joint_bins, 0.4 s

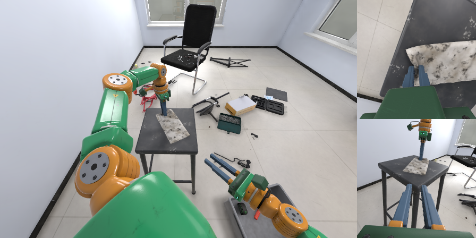R joints 61 38 -98 109 -19 9 -104, 312 100 696, 8 97 -25, 100 -8 -1, 20. L joints 102 65 -119 54 108 -81 -30, 363 429 663, -3 -6 -100, -27 -96 6, 9. Torso joints 554. Head 46 49. Camera 106 56 1121, 46 47 -75, 72 -70 0

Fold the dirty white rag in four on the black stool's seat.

128 128 128 128 128 128 128 63 131 133 128 141 124 130 137 20 128 128 128
